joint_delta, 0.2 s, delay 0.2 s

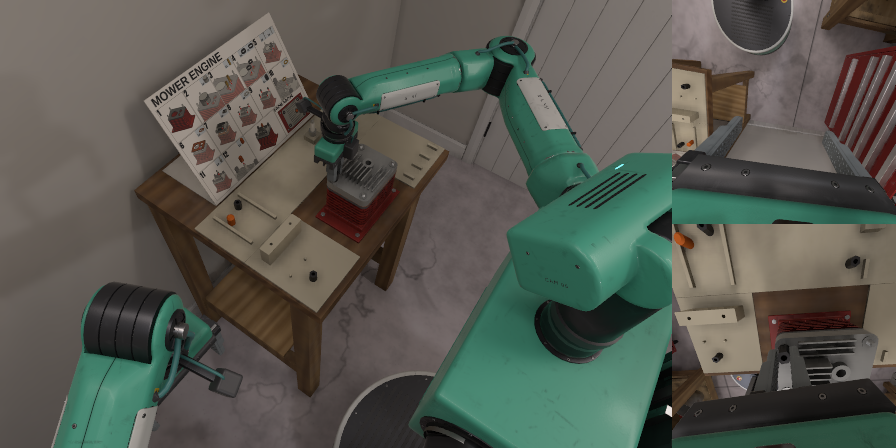R joints 90 51 -88 110 -89 91 52, 549 -241 154, 0 1 -100, 12 -99 -1, 16. L joints 109 65 -80 124 -67 108 -116, 420 299 329, 0 0 -100, 0 100 0, 110. Torso joints 650. Base. Camera 181 337 971, 29 -47 -83, -82 -57 4

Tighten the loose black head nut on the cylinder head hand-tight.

R511502492503503498762484 L510499493498504500499500 T497 B500500500
